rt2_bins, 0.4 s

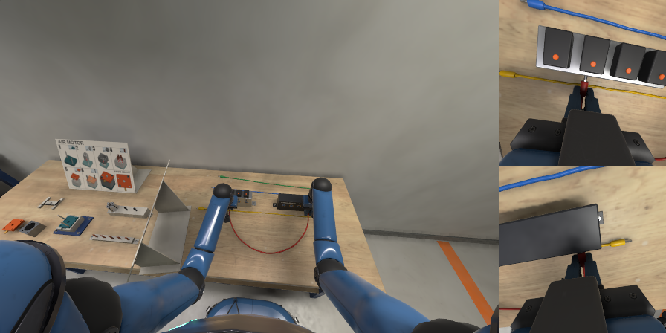R 557 -248 55, 0 0 -100, 1 -100 0, 13. L 551 152 58, 26 0 -97, 0 -100 0, 13. Base. Camera 111 7 843, 68 6 -73, 9 -100 0

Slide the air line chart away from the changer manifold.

0 134 128 128 128 128 128 255 134 128 128 128 128 128 255 128 128 128
